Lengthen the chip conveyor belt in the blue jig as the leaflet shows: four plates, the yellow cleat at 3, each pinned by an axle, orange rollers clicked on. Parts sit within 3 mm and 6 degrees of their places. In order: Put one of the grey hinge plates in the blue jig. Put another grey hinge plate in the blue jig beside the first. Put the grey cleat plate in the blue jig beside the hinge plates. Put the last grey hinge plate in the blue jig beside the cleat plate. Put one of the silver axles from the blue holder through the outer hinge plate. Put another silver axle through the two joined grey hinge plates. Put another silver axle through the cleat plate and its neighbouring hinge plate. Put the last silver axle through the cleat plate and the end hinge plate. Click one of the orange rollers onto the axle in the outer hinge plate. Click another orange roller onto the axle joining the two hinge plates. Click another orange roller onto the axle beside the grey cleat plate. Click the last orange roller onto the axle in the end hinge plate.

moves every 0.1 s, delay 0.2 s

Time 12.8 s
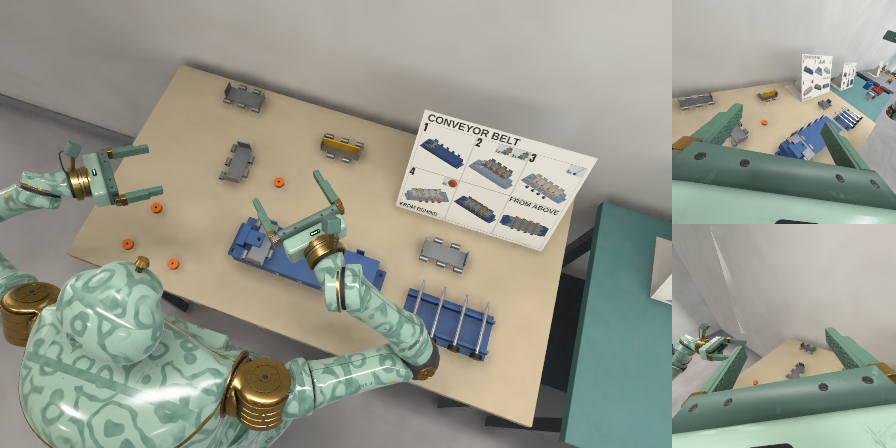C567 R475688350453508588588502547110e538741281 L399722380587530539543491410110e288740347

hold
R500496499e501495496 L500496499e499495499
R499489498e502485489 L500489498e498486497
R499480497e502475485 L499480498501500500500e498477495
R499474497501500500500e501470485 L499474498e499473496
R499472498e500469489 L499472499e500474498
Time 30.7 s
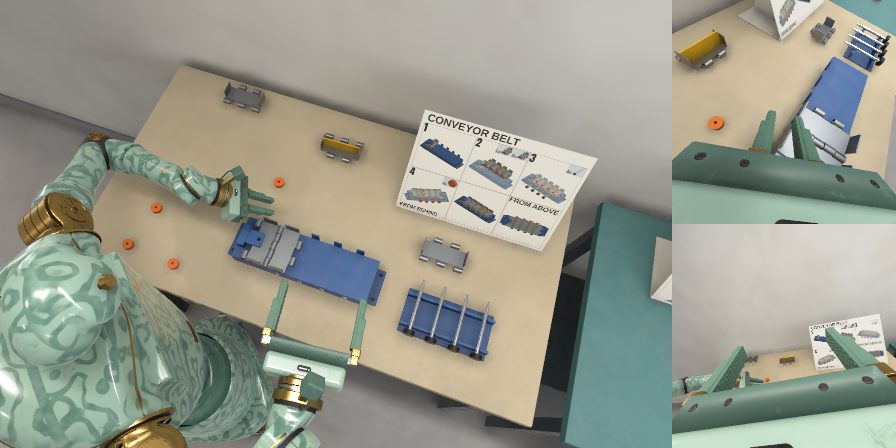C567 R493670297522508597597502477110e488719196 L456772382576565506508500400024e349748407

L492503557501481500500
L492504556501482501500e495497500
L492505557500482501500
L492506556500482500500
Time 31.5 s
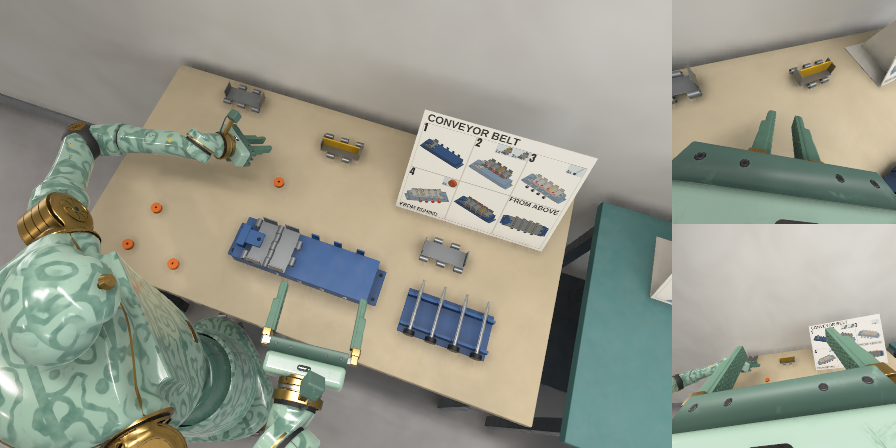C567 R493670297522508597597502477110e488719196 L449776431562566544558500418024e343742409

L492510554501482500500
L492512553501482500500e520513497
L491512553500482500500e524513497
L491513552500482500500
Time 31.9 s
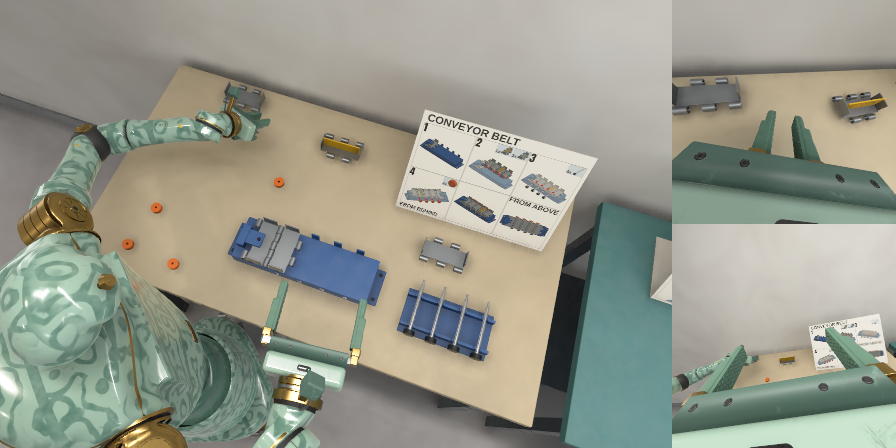C567 R493670297522508597597502477110e488719196 L446780455548566558577500437024e348744409

L492513548500484500500
L494511539500487501500
L496507526501491501500
L499503510501496500500
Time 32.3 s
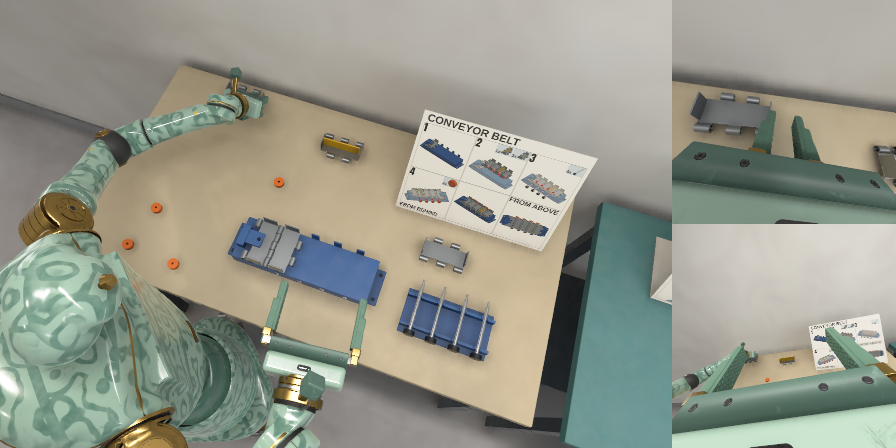C567 R493670297523508597597502477110e488719196 L442785477532566568591499458024e359748408

L500500501
hold
hold
hold
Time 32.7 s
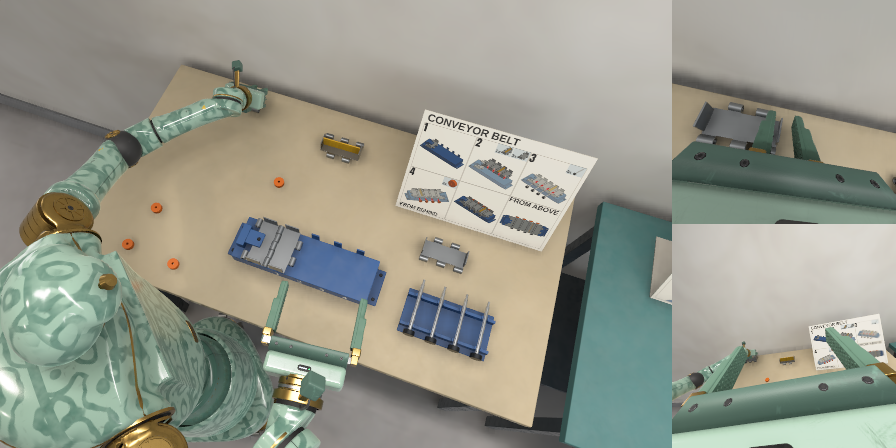C567 R493670297522508597597502477110e488719196 L440787484526566571594500466024e364748408

hold
hold
L501500500
hold
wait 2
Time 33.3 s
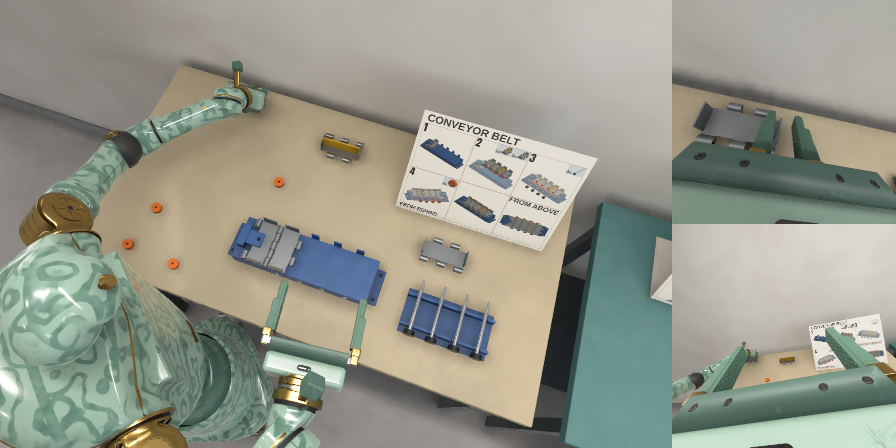C567 R493670297522508597597502477110e488719196 L441787484526565571594500466024e364749408

L500512501
L500524503501500501500
L500527502
L500521501
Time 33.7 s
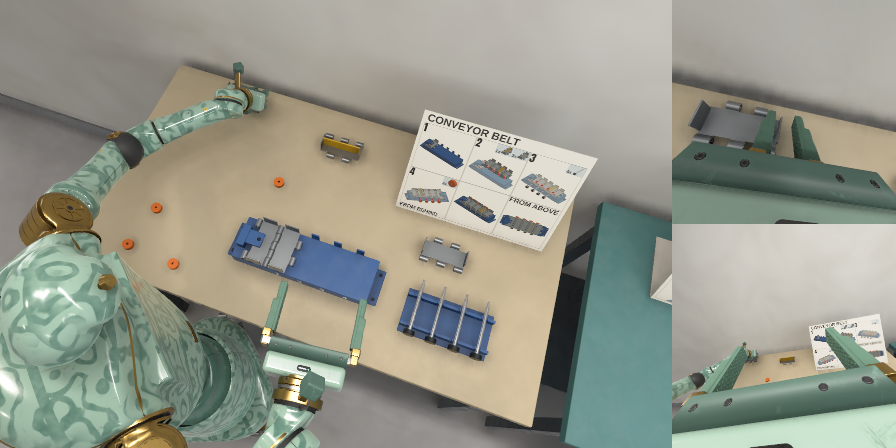C567 R493670297522508597597502477110e488719196 L441791484526565571594500466024e365749407

L499512500
hold
hold
L500500499500500500476
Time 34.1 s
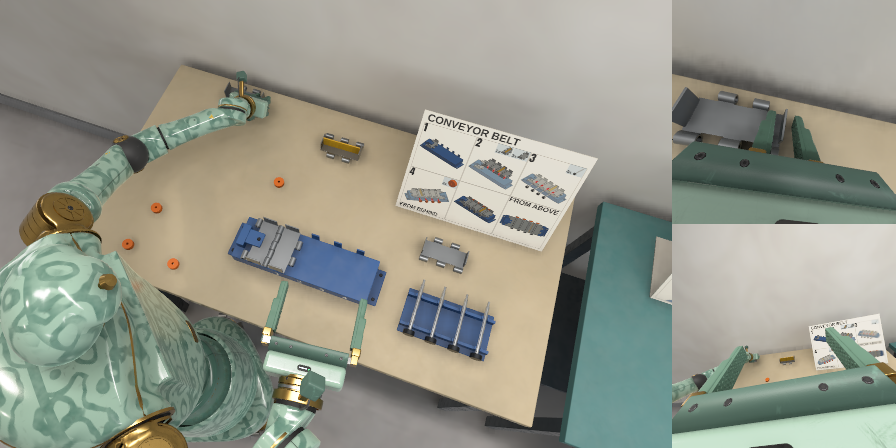C567 R493670297522508597597502477110e488719196 L441798485525565572594501466024e368751406

hold
hold
hold
L500497500
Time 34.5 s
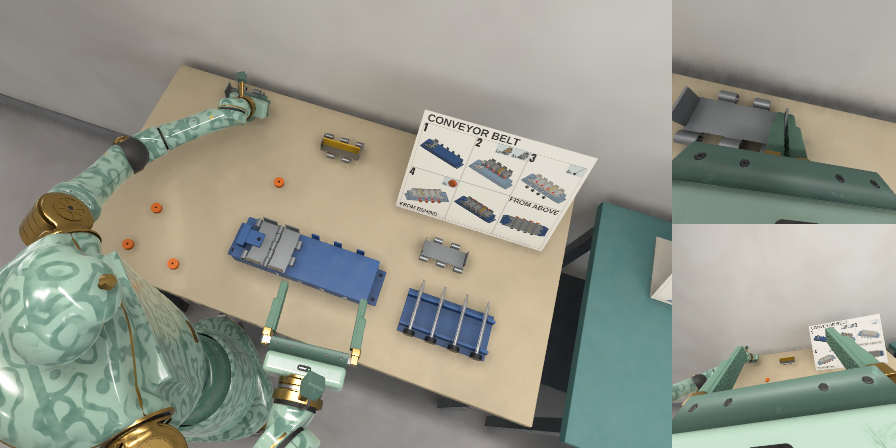C567 R493670297522508597597502477110e488719196 L441798485525565572594501466003e367752406

L500485500
L499471500
L499465500
L500468500
L500480500
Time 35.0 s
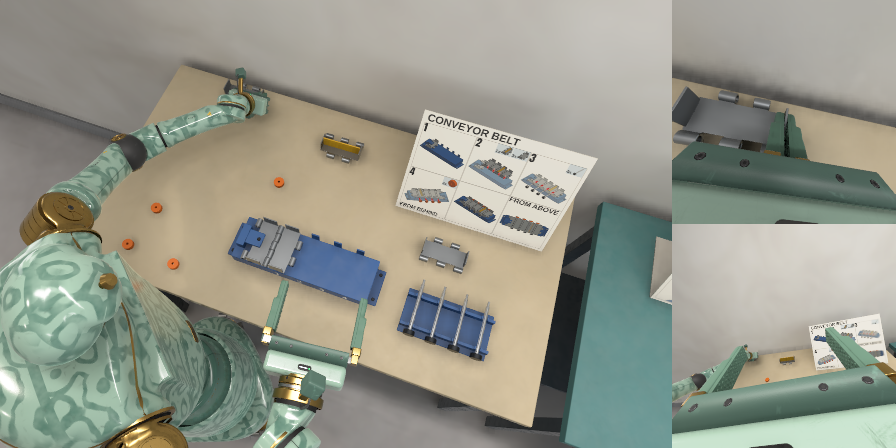C567 R493670298522508597597502477110e488719196 L441793485526565571594501466003e366750407

L500492500
hold
hold
L504496482500505501500
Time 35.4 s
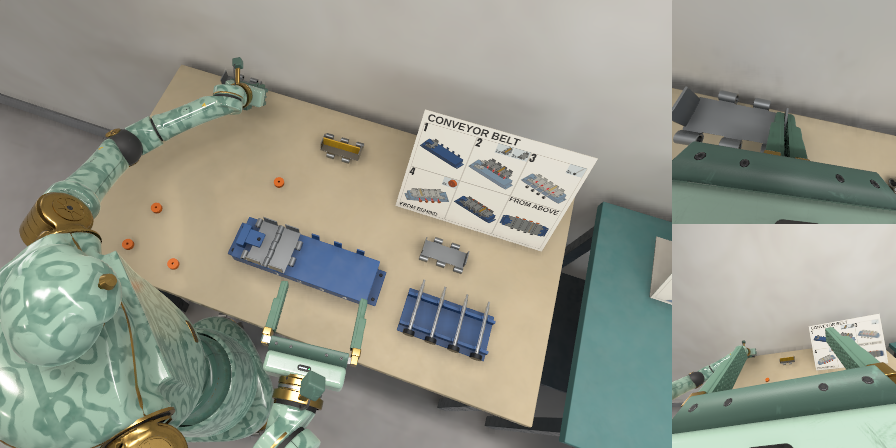C567 R493670297522508597597502477110e488719196 L441785485526565571594501466003e365748408

L508492464499511501500
L511489452499514502500
L513489446499516502500
L515489443498517502500
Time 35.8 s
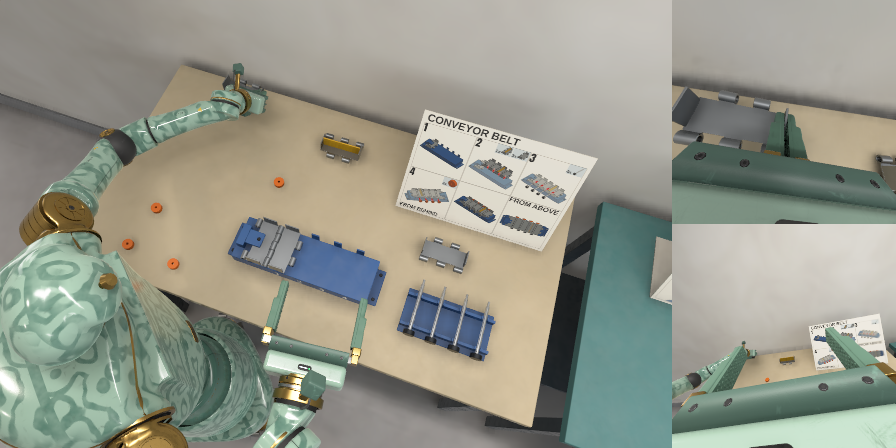C567 R493670297522508597597502477110e488719196 L443783475532566568590501457003e361748408

L514488442498518501500e487499499
L514487442498518501500
L514486443499517502500
L514487442499517502500
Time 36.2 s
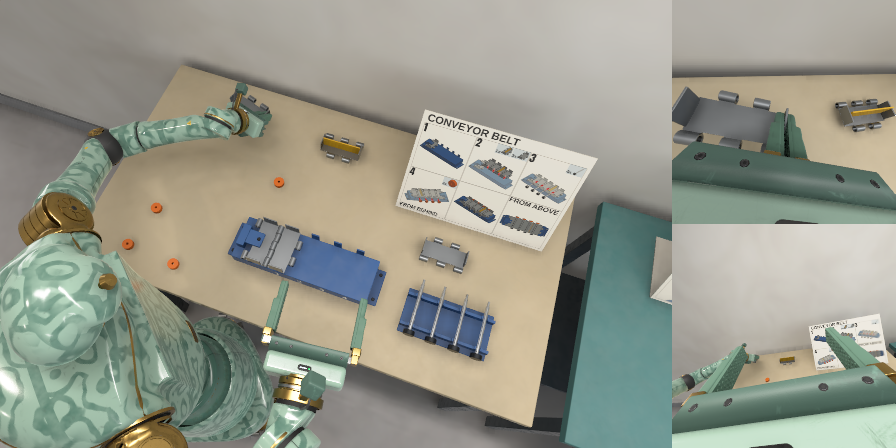C567 R493670297522508597597502477110e488719196 L450778448548568555575501434003e353747408

L515487442499517502500
L514487442499517502500
L514488441498517502500
L514490441498517502500e516508497
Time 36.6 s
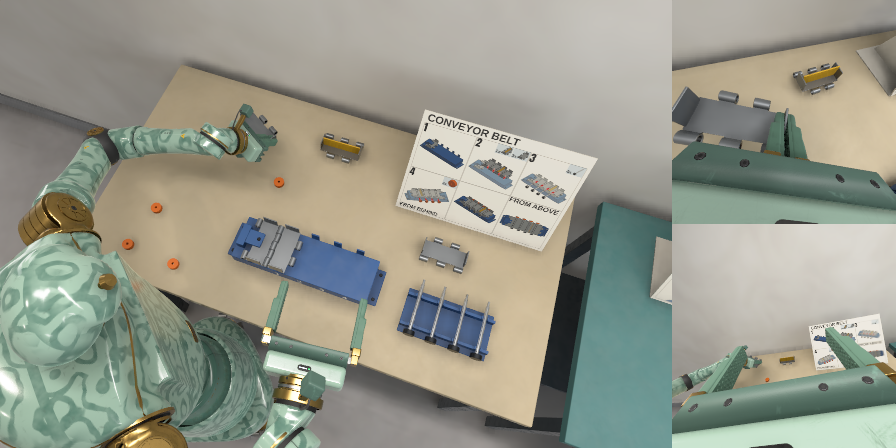C567 R493670297522508597597502477110e488719196 L456773427556570543559502420003e353747408

L514491441499517502500
L514492440500517502500
L514494440500517502500
L514496440499518502500
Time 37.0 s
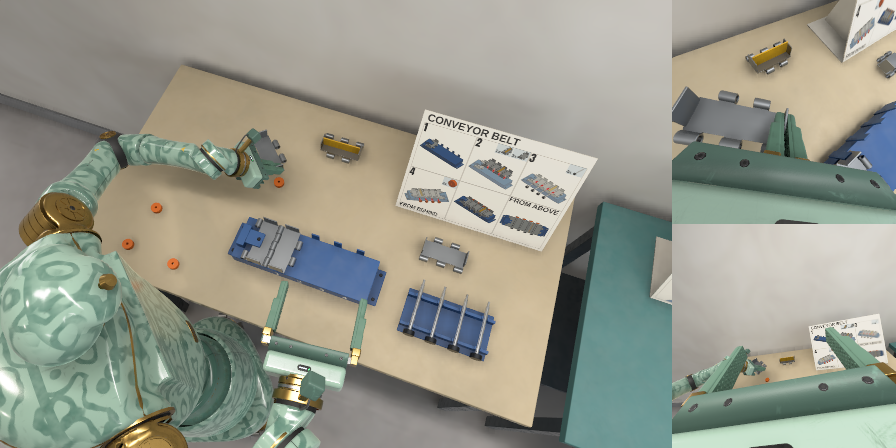C567 R493670297522508597597502477110e488719196 L461770402563573527538501408003e359749407

L514499441499518502500e528512488
L513502441500518502500
L513504441500518502500
L513507442500518502500
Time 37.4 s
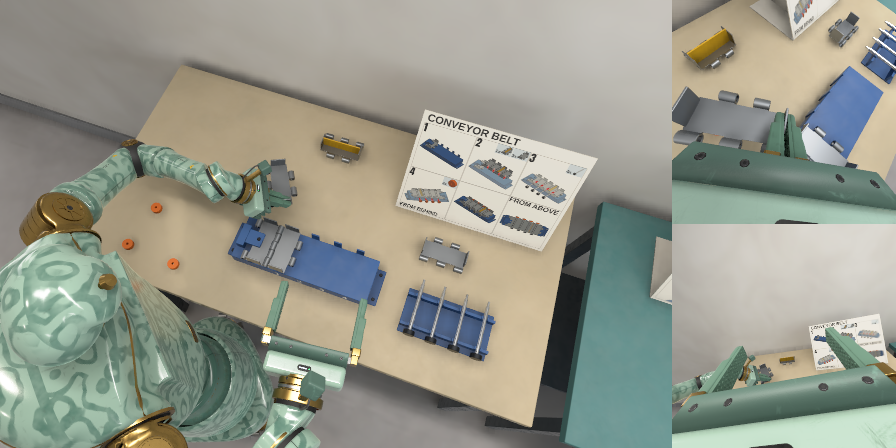C567 R493670297522508597597502477110e488719196 L468769377565575509513501401003e371753404

L513510442500519502500e528513480
L511513443500519502500
L511515444500518502500
L509514453500515501500
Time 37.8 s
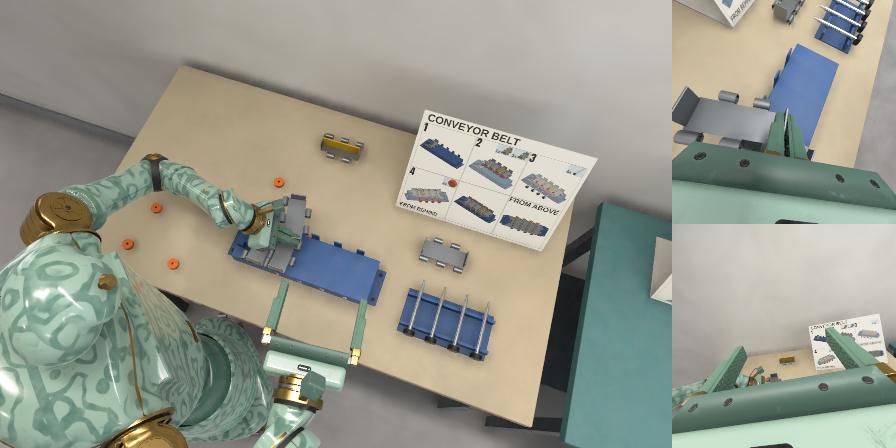C567 R493670297523508597597502477110e488719196 L473773352563578492486501401003e383758397

L507512463501512501500
L503507479501507500500
hold
L499499500500500500500
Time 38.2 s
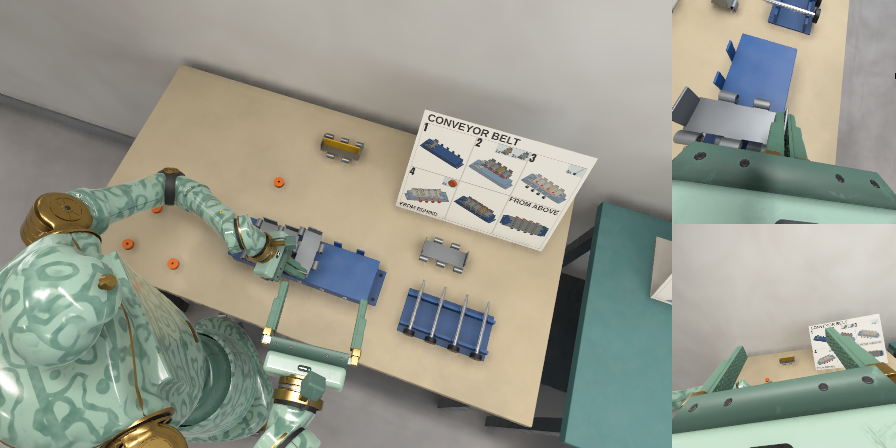C567 R493670297523508597597502477110e488719196 L477779334558579480466501406003e393761389

hold
hold
hold
hold
hold
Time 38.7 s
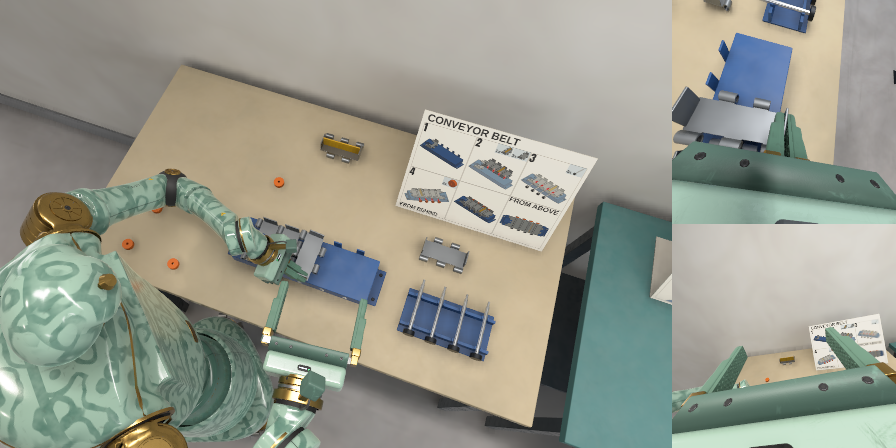C567 R493670297522508597597502477110e488719196 L477780333558579479465500406003e393762388

L499499501
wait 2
L499499500
hold
L499500500
L498505501501501500500e496504498
L496510502502501501500
L497511502
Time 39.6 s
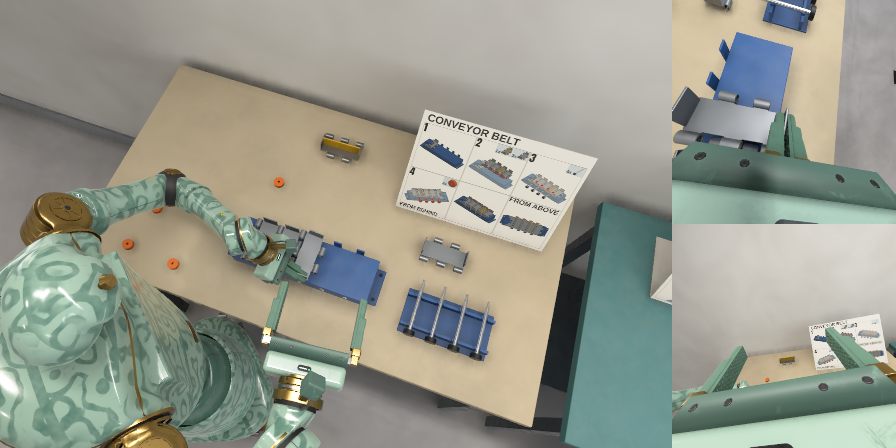C567 R493670297522508597597502477110e488719196 L477780334558579479465500406003e393762388

L499509502
L501506503
L501503503
L500501502500500499500
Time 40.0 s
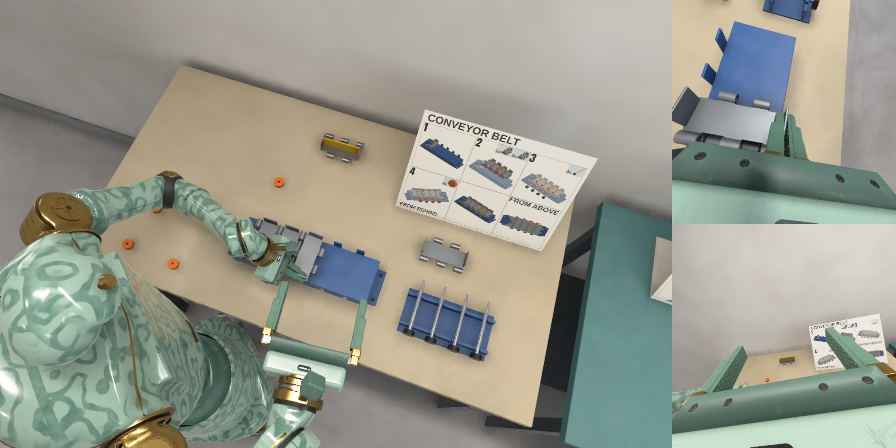C567 R493670297522508597597502477110e488719196 L476785335556580479465501407003e391764387

L499501501499500497500
L499502501498500495500
L498503501498500492500
L497503502497500490500
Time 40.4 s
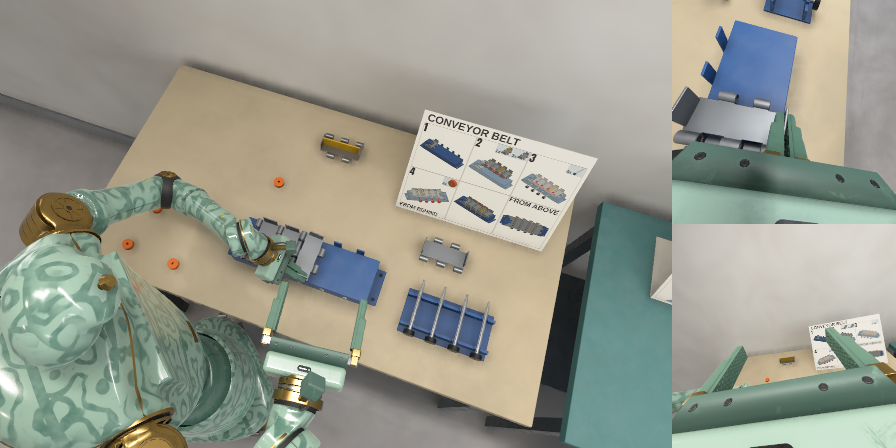C567 R493670297522508597597502477110e488719196 L476786335558578478464501407003e389764387

L497503502497500489500
L498503502497499491500
L499503502498499494500
hold
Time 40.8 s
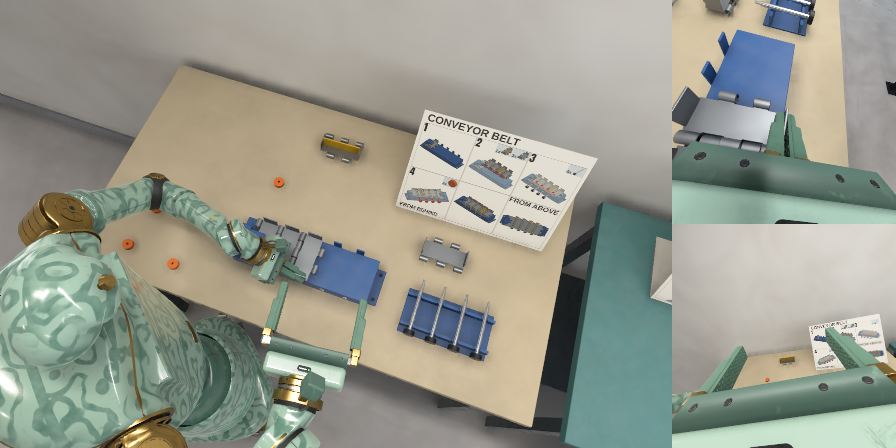C567 R493670297522508597597502477110e488719196 L476788335568568475464501407003e381767388

hold
hold
L500501501500499500512
hold
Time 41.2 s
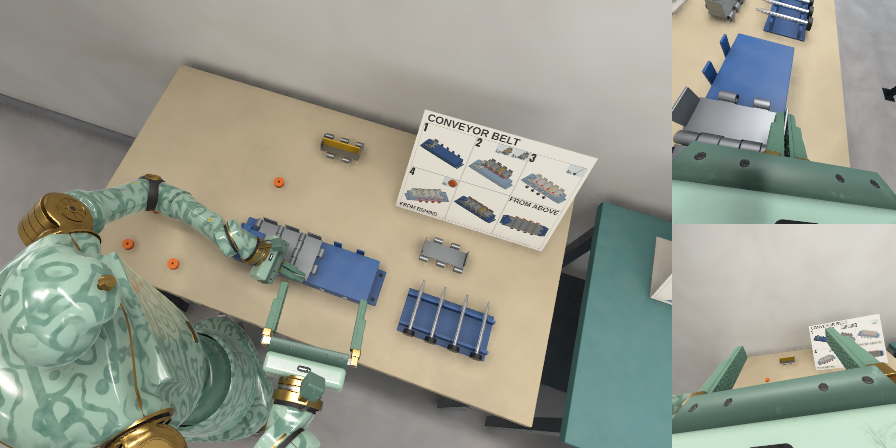C567 R493670297522508597597502477110e488719196 L475788335571566474464501407003e377768388

hold
hold
hold
hold
L499499500
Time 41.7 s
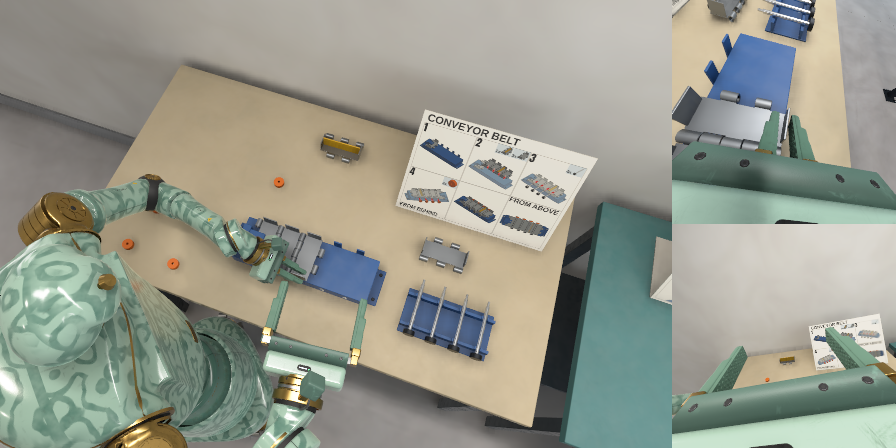C567 R493670297522508597597502477110e488719196 L476788336571565474465501406015e377769388

L499487500e504499500
L501473501500500500511e510495503
L506468505499498498500
L512471512498494496500
L522481523497490493500
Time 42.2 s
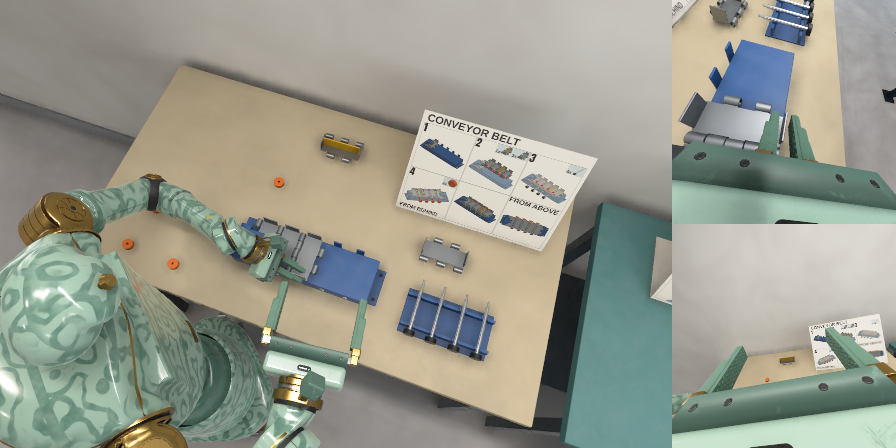C567 R493670297522508597597502477110e488719196 L476783336571565474465501406015e379768388

L531492533496487490500
L534495540496486487500e496507493
L534493544497487485500e495507493
L531491547498490483500e495503499
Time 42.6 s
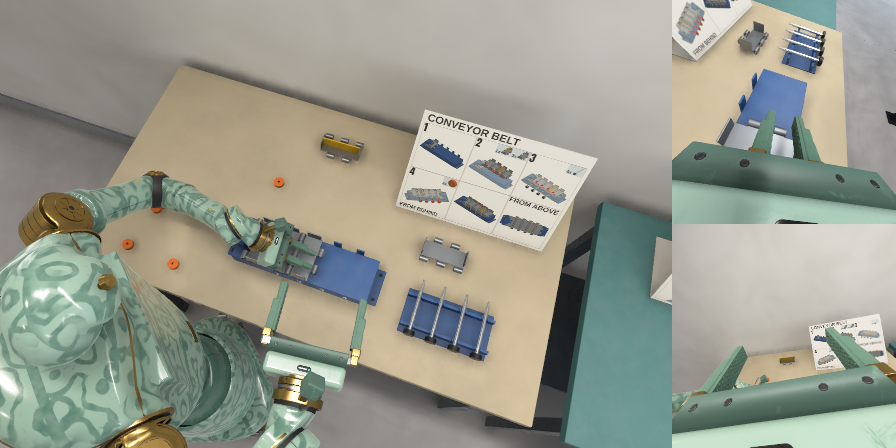C567 R493670297522508597597502477110e488719196 L485774345580557482478500402026e382766389

L529489551499493482500e495498505
L524490552500498483500
L519490553502503484500e496473530
L509495551504508488500e497449547
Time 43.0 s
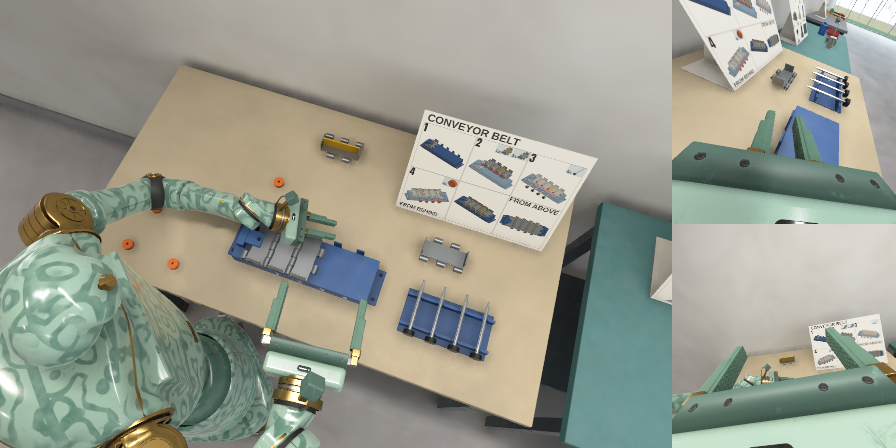C567 R493670297522508597597502477110e488719196 L498771364593537492492499400026e380767388

L500502550505511494500e500431552
L492508547505511500500
L489510539504508504500
L491506524502504504500
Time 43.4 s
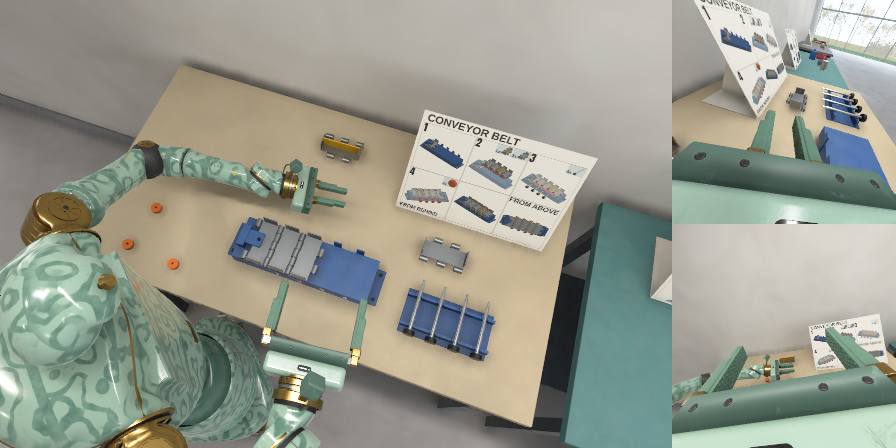C567 R493670297523508597597502477110e488719195 L504769385596522484483505402026e380748405

L496502509501502502500
hold
hold
hold
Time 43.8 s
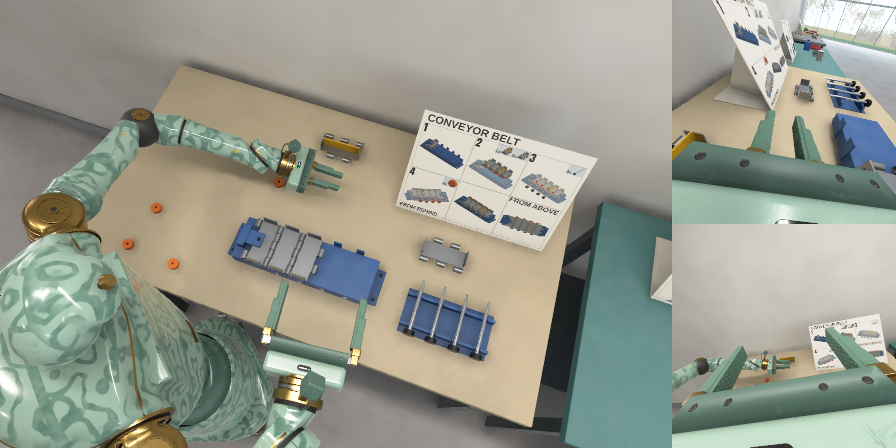C567 R493670297522508597597502477110e488719196 L500772397594526478475508403026e381731413

hold
hold
L500500499
hold
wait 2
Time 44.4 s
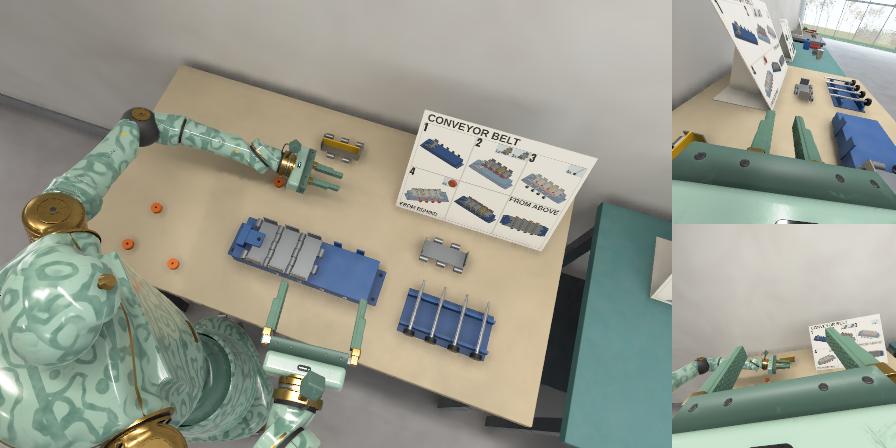C567 R493670297522508597597502477110e488719196 L500772396594526478475508403026e382731413

B501500500
B505500499
B509499499
L501500500 B514498499
B519497499
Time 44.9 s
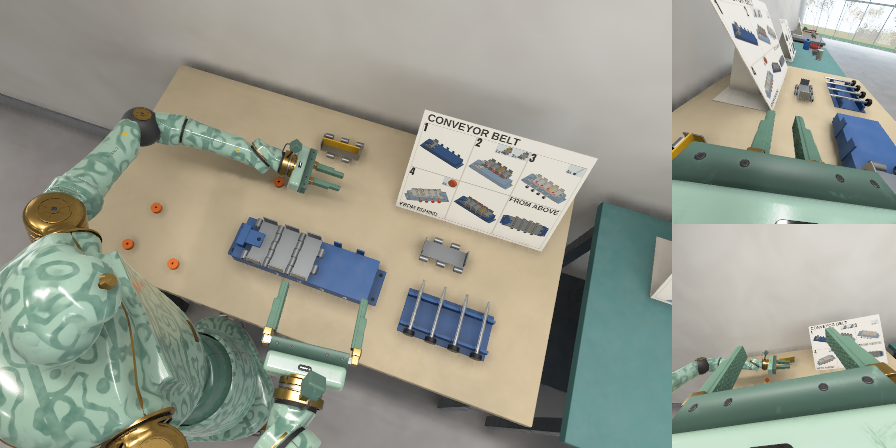C567 R494670298523508597597502477110e489719196 L501772397594526478475508404026e383731413

B522497499
B524497499
B526497499
B527496499
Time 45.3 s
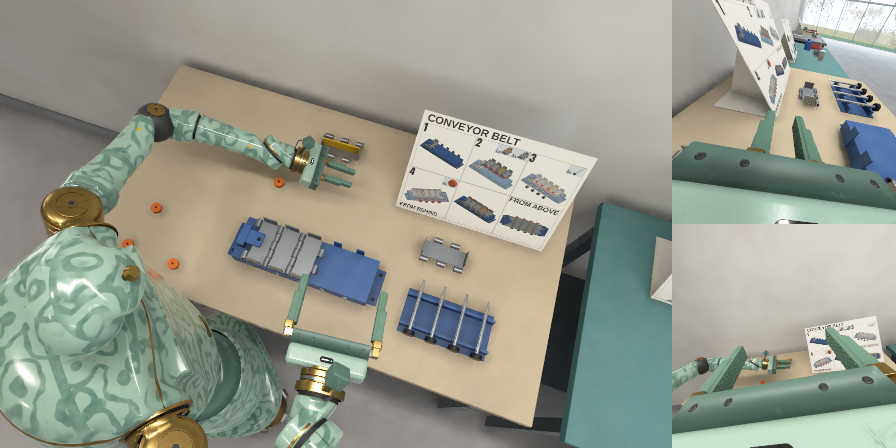C567 R502670300523508597597502477110e495719198 L510772400594526477475508404026e390731416

B526496499
B524497498
B521497498
B517498499
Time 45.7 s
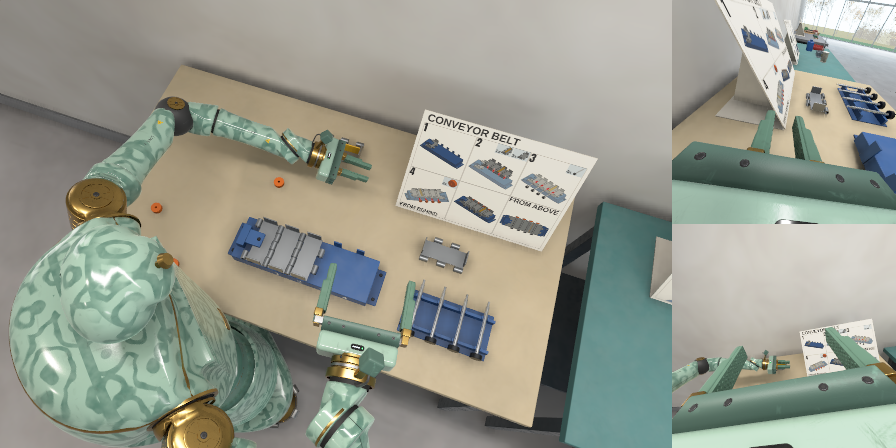C567 R513670304523508597597503477110e506719202 L521772403594526477474508404026e401731420

B513498500
B508499500
hold
hold
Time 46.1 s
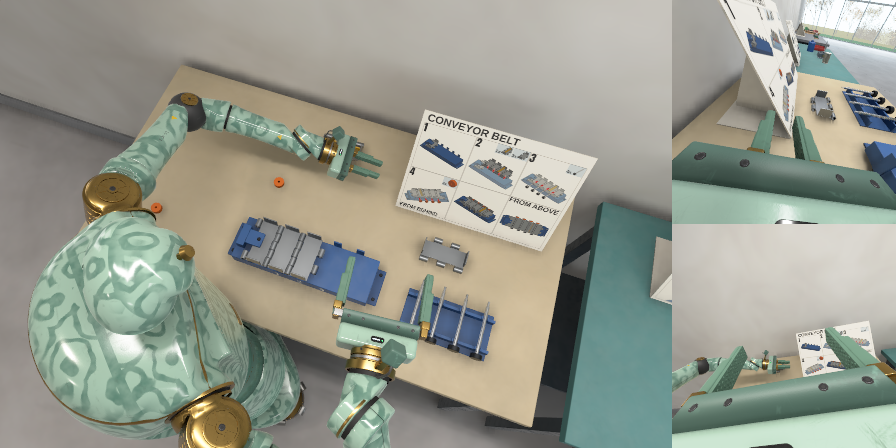C567 R519670307523508597597502476110e512719205 L527772406594526477474508404026e408731423

hold
hold
L499501502500500501500
L493508513501502505500
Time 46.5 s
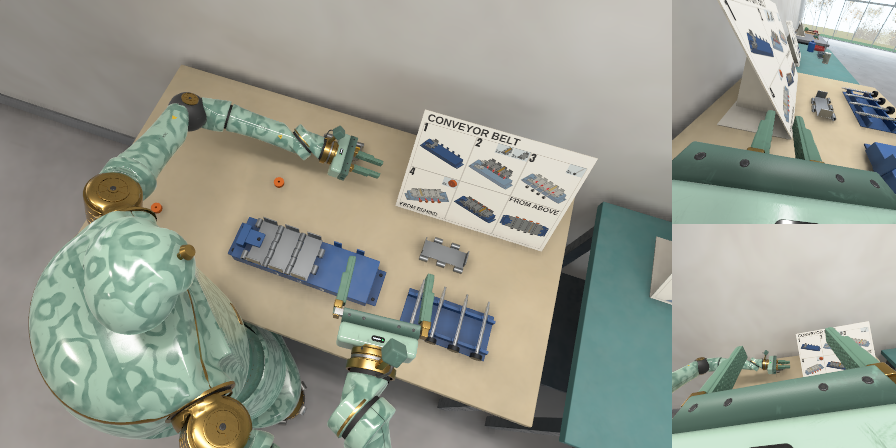C567 R519670307523508597597502476110e513719205 L527772406594526477474508404026e409731423

L485515526503505509500
L477519537503505513500
L472521543503504516500
L468521545503502518500
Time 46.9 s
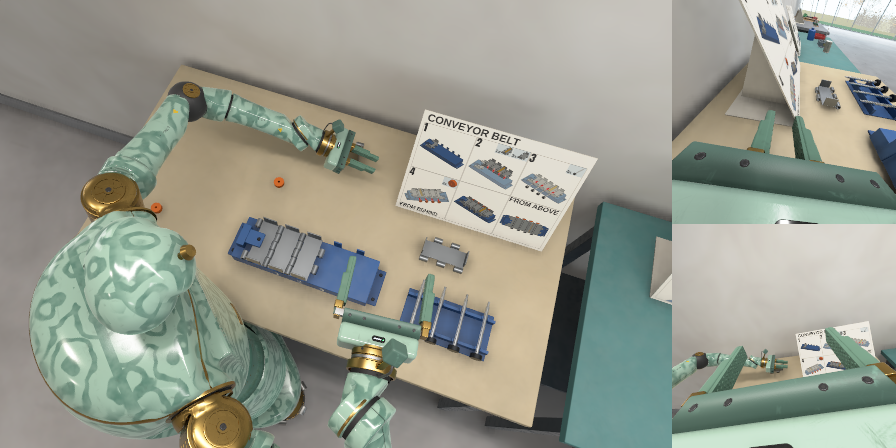C567 R519670307524508597597502476110e513719205 L523776413590535474469508405026e411723425

L467519543503500519500e505477500
L471516537502499517500e501487500
L476513529501498514500e501493500
L486508516501499508500e501497500
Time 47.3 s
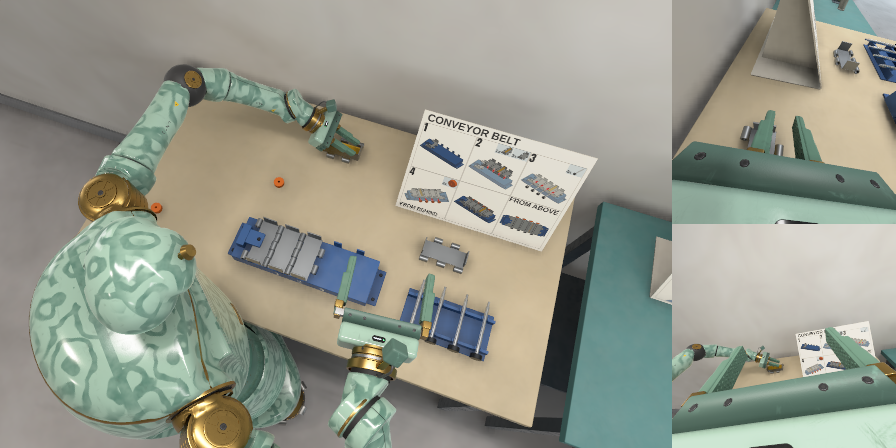C567 R519670307523508597597502476110e513719205 L510784432578557474466503406026e413710426

hold
hold
hold
hold
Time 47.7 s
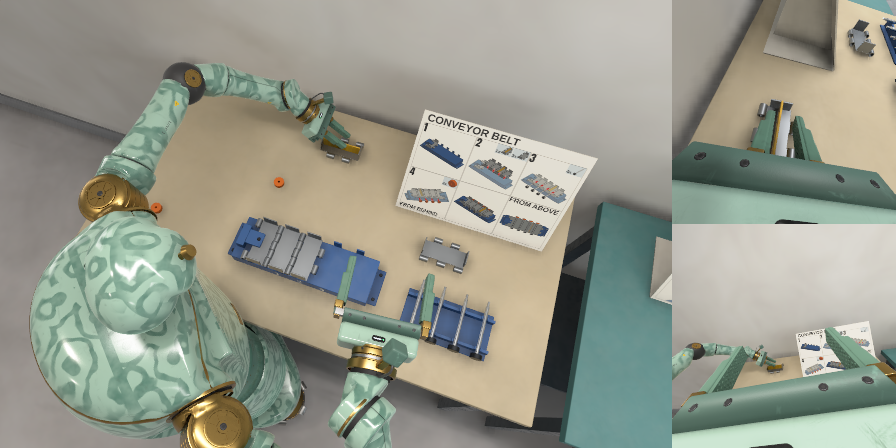C567 R519670307523508597597502476110e513719205 L505787438573564475467500405026e413709426

L500512502500499500500
L500523503e502523498
L500526503499499500500e501527497
L499521502e500523497
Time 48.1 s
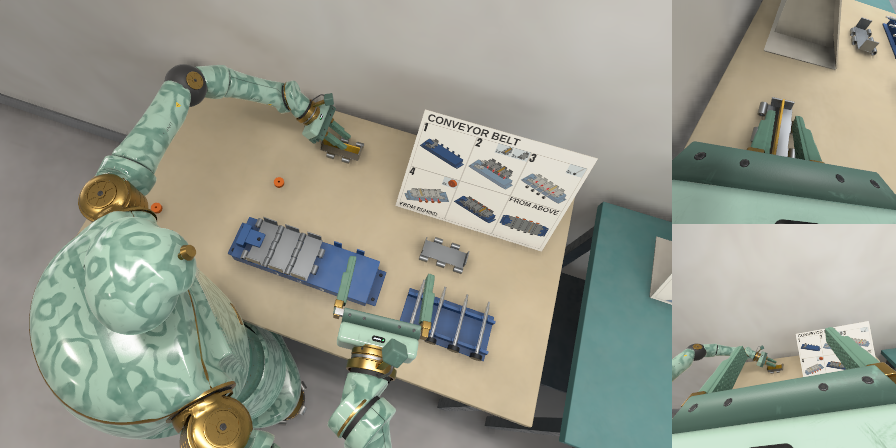C567 R519670307523508597597502476110e513719205 L505791438573564476468500405026e414710425

L499512500
hold
hold
L500500500500500500474
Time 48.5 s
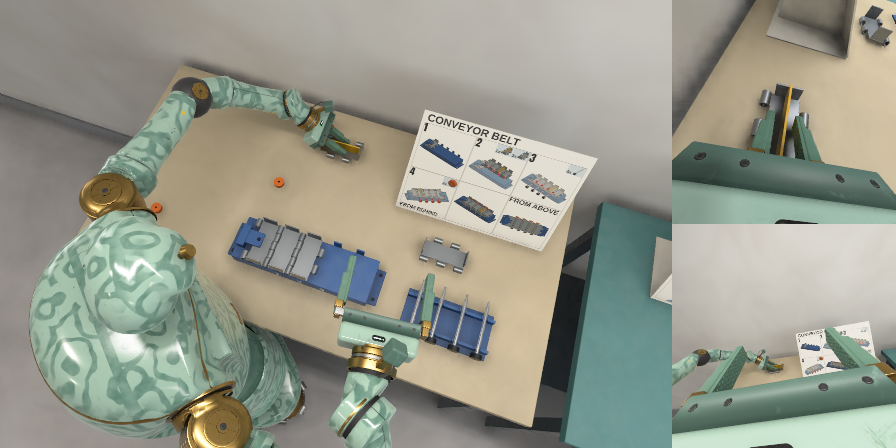C567 R519670307523508597597502476110e513719205 L505798439573564475468499405026e414719424

hold
hold
hold
L500497499
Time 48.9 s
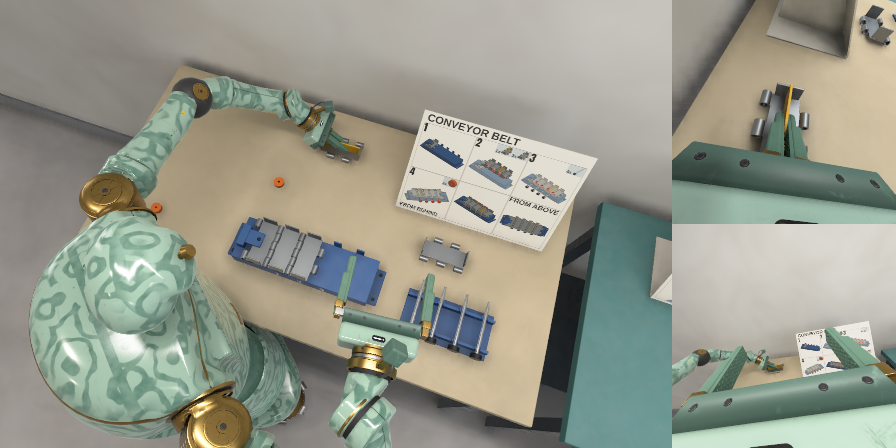C567 R519670307523508597597502476110e513719205 L505798439573564475468500405003e414719424

L500484499e493490504
L500470500e487482506
L499465501e486480506
L499468500e490484505
L499481500
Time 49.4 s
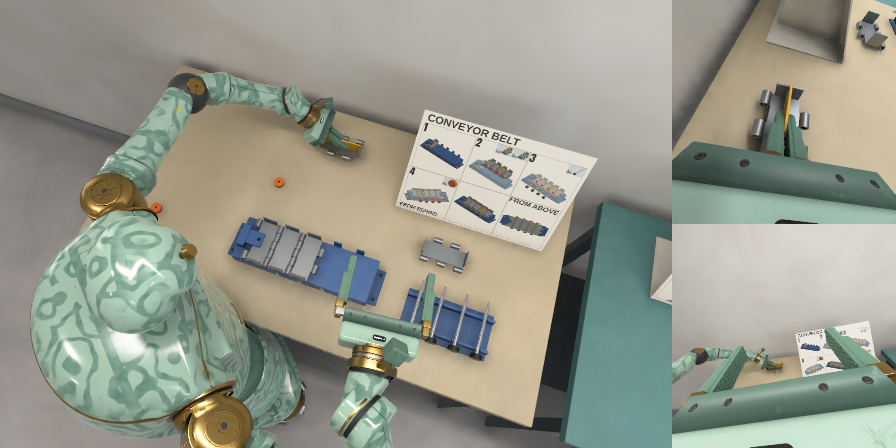C567 R519670307523508597597503476110e513719205 L505793439573564476469499405003e412716426

L500491500
hold
hold
L503494488502497499500
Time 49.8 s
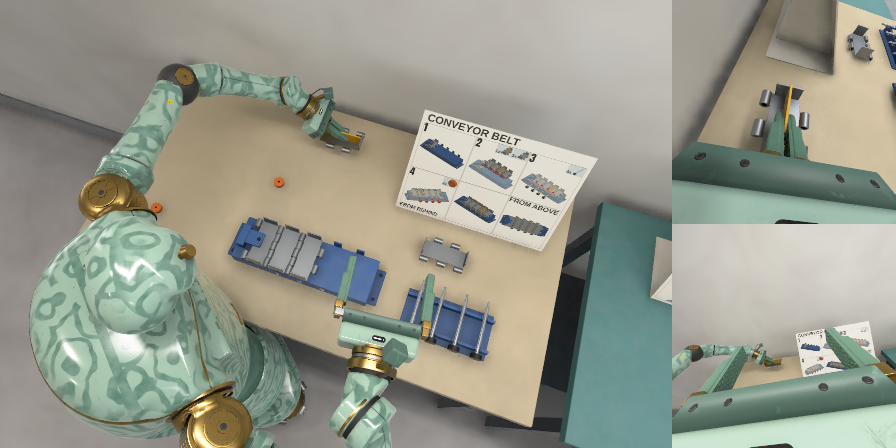C567 R519670307523508597597502476110e513719205 L505784439573564475469499405004e409711427

L508489476504493497500
L512484466504492496500
L514483461503492496500
L516482460501493496500
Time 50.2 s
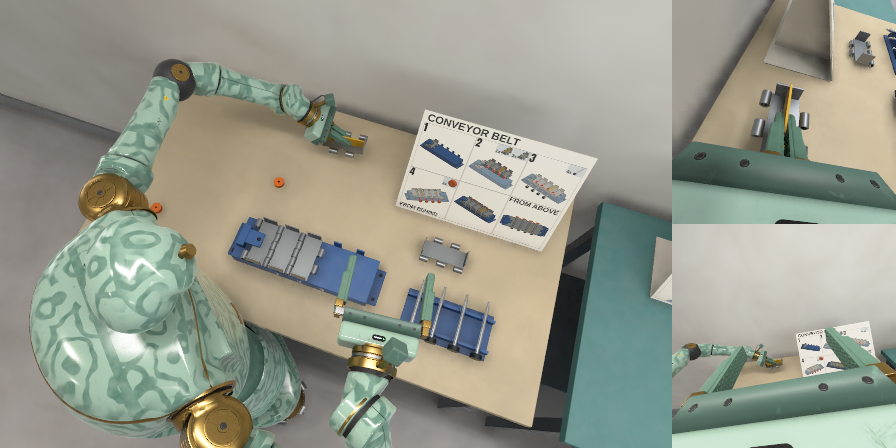C567 R519670307523508597597502476110e513719205 L507782432576563483475504403004e408708427

L518480460500495497500
L517478461499497497500
L516477463498498497500
L513478469497499498500
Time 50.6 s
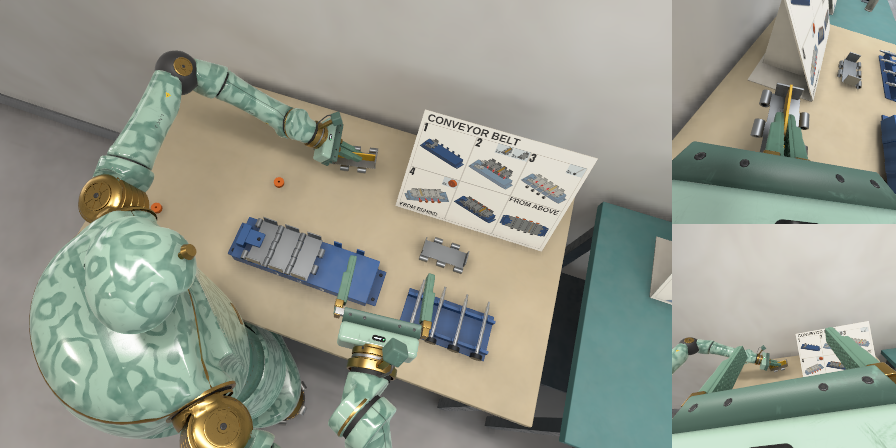C567 R519670307523508597597502476110e513719205 L515774416580559491484506401004e412699425

L509481476497501498500
L504489487498501499500
L501495496
hold
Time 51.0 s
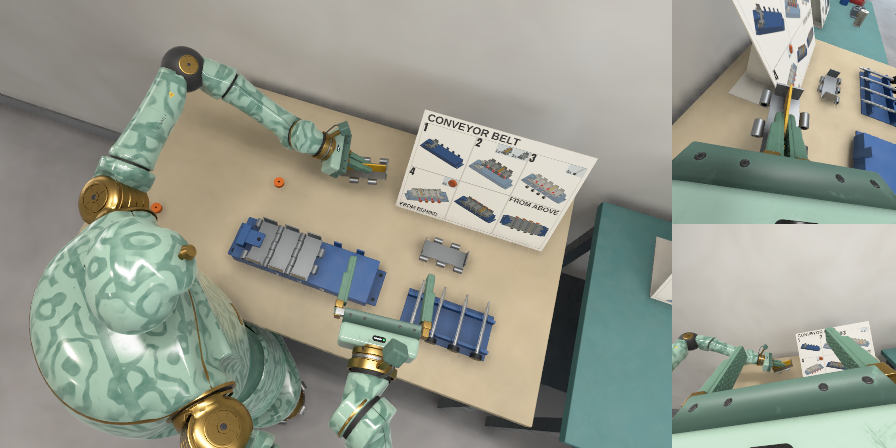C567 R519670307523508597597502476110e513719205 L520766404582557489485503401004e418692422

hold
B500499501
B500495505
B499490510
B499485516
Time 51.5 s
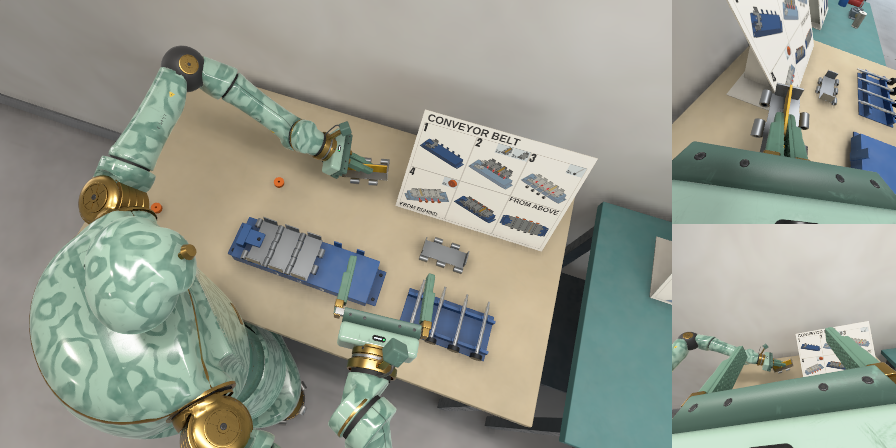C567 R519670307523508597597502476110e513719205 L520766403582557489486502401004e419692422

B498481522
B498476527
B498470532
B497466537
